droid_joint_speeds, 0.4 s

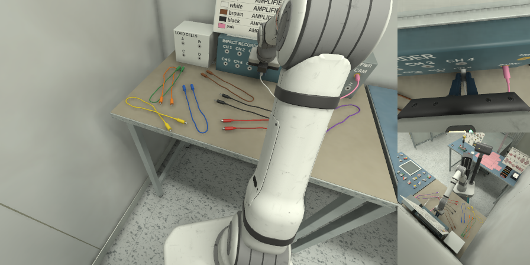R joints 20 19 99 -12 31 20, 640 -242 51, 45 -28 -85, -53 -85 0, 11. Torso joints 307. Base. Head -10 49. Camera 1 136 475, 64 -11 -76, -17 -98 0

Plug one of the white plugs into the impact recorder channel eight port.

[0.00, 0.01, -0.02, 0.01, 0.02, -0.01, 0.80, 0.000, 0.000, 0.000, 0.000, 0.00, 0.00]
